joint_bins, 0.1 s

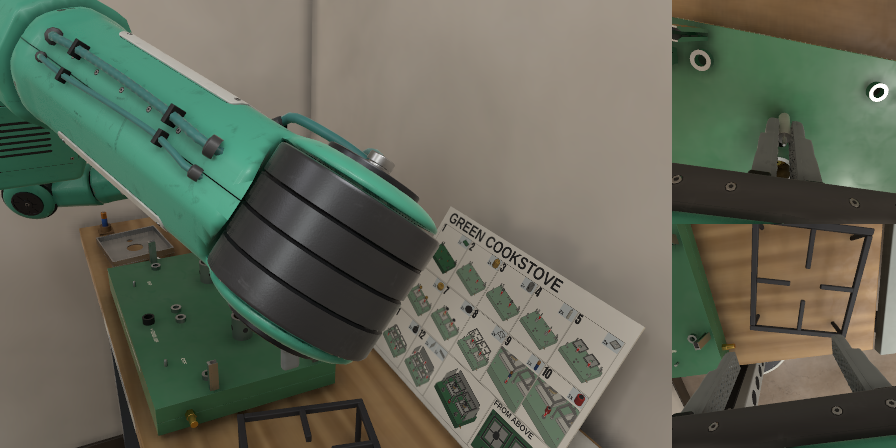R joints 58 75 -95 144 -126 76 -106, 292 -293 252, 0 0 -100, 0 -100 0, 90. L joints -1 19 -24 112 18 -103 27, 406 197 101, 0 0 -100, -5 -100 0, 11. Torso joints 887. Base. Camera 32 -901 717, 45 79 -42, 87 -48 3

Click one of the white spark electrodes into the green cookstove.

128 128 128 128 128 128 128 209 127 128 128 128 128 129 128 0 128 128 128 128
